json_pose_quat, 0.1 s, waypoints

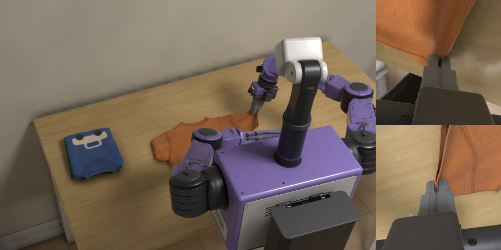R 613 -201 87, -1 24 -97, -6 97 24, 4. L 313 -138 39, -2 37 -93, 5 -93 -37, 3. Base. Camera -710 537 1466, 67 -24 -70, -31 -95 3
{"right": {"position": [0.613, -0.201, 0.087], "rotation": [0.002, 0.029, -0.992, -0.121], "gripper": 0.004}, "left": {"position": [0.313, -0.138, 0.039], "rotation": [0.189, -0.981, -0.028, 0.004], "gripper": 0.003}, "base": [0.000, 0.000, 0.000]}

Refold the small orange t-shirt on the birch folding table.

{"right": {"position": [0.612, -0.192, 0.100], "gripper": 0.001}, "left": {"position": [0.312, -0.135, 0.042], "rotation": [0.183, -0.983, -0.028, 0.007], "gripper": 0.005}}
